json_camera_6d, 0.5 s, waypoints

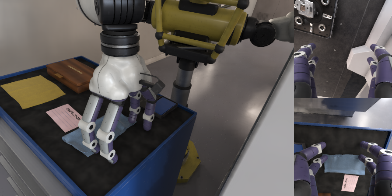R -66 101 555, -3 86 50, -56 40 -73, 128, tips 29 -77 235, 29 77 235, -29 77 234, -29 -77 234. L 868 98 540, -10 84 54, -91 -30 29, 202, tips 29 117 235, 29 -117 234, -29 -117 234, -29 117 234. Camera 417, 10 -84 -54
{"right": {"position": [-0.066, 0.101, 0.555], "rotation": [0.831, 0.303, -0.466, -0.555, 0.401, -0.728], "gripper": 0.128, "thumb": [0.029, -0.077, 0.235], "index": [0.029, 0.077, 0.235], "middle": [-0.029, 0.077, 0.234], "ring": [-0.029, -0.077, 0.234]}, "left": {"position": [0.868, 0.098, 0.540], "rotation": [-0.403, 0.458, -0.792, -0.909, -0.299, 0.290], "gripper": 0.202, "thumb": [0.029, 0.117, 0.235], "index": [0.029, -0.117, 0.234], "middle": [-0.029, -0.117, 0.234], "ring": [-0.029, 0.117, 0.234]}}

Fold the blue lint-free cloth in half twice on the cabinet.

{"right": {"position": [-0.066, 0.102, 0.556], "rotation": [0.831, 0.303, -0.466, -0.555, 0.401, -0.728], "gripper": 0.136, "thumb": [0.029, -0.080, 0.235], "index": [0.029, 0.081, 0.235], "middle": [-0.029, 0.082, 0.235], "ring": [-0.029, -0.083, 0.235]}, "left": {"position": [0.868, 0.099, 0.540], "rotation": [-0.403, 0.459, -0.792, -0.909, -0.299, 0.290], "gripper": 0.202, "thumb": [0.029, 0.117, 0.235], "index": [0.029, -0.117, 0.234], "middle": [-0.029, -0.117, 0.234], "ring": [-0.029, 0.117, 0.234]}}
